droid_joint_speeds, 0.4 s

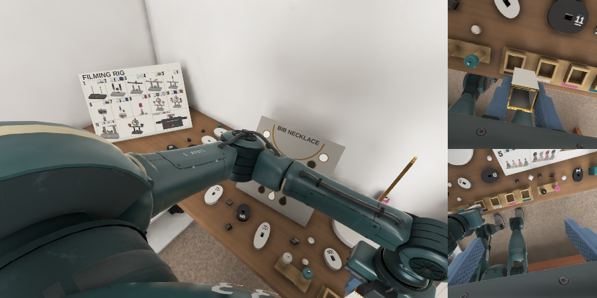R joints -21 137 35 116 -49 77 -137, 373 -242 413, 0 0 -100, 0 -100 0, 110. L joints 66 5 -87 93 66 -92 87, 364 -61 131, 0 1 -100, 0 -100 -1, 29. Torso joints 451. Base. Head 42 42. Camera 91 56 626, 55 50 -67, 67 -74 0

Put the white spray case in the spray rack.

[0.00, 0.00, 0.00, 0.00, 0.00, 0.00, 0.00, 0.00, -0.14, -0.39, -0.14, -0.50, -0.14, 0.18, -0.04, 1.00, 0.000, 0.000, 0.000, 0.000, 0.00, 0.00]
